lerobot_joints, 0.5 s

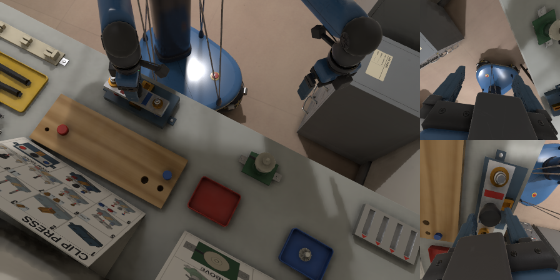R joints 8 -12 115 0 -103 106, 355 -256 123, 0 0 -100, -91 42 0, 55. L joints -4 21 90 0 -111 4, 553 186 203, 0 0 -100, 0 -100 0, 94. Torso joints 830. Base. Camera 812 -277 1011, -26 17 -95, 36 93 7
{"right_j1.pos": 8.3, "right_j2.pos": -12.3, "right_j3.pos": 115.1, "right_j4.pos": -0.1, "right_j5.pos": -102.7, "right_j6.pos": 106.3, "right_grip.pos": 59, "left_j1.pos": -3.5, "left_j2.pos": 20.9, "left_j3.pos": 89.9, "left_j4.pos": 0.0, "left_j5.pos": -110.8, "left_j6.pos": 3.5, "left_grip.pos": 100, "t1.pos": 830.1, "forward.pos": 0.0, "left.pos": 0.0, "turn_left.pos": 0.0}

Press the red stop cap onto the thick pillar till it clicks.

{"right_j1.pos": 18.0, "right_j2.pos": -9.2, "right_j3.pos": 117.0, "right_j4.pos": 0.1, "right_j5.pos": -108.1, "right_j6.pos": 96.2, "right_grip.pos": 45, "left_j1.pos": -3.6, "left_j2.pos": 21.0, "left_j3.pos": 89.8, "left_j4.pos": 0.0, "left_j5.pos": -110.8, "left_j6.pos": 3.6, "left_grip.pos": 100, "t1.pos": 830.1, "forward.pos": 0.1, "left.pos": 0.0, "turn_left.pos": 0.0}
